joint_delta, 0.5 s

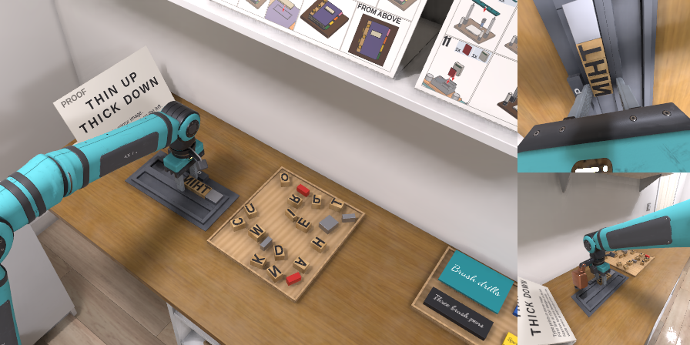R joints 4 8 99 0 72 -90, 728 -51 30, 0 0 -100, -100 8 1, 45. Base. Camera 13 -717 1137, 57 34 -75, 52 -85 1

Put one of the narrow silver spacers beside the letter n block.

R500501499500498501493 B500500500
